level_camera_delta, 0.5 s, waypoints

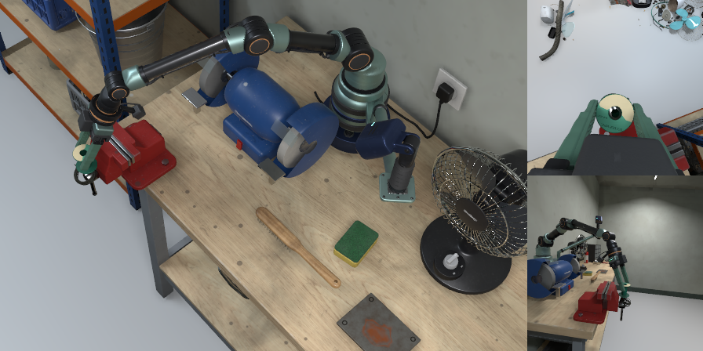R -358 1484 1036, -42 90 -13, -30 0 95, 48. Camera 1619, 3 83 55, 100 -3 0

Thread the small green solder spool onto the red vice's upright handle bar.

R500505500500500500518
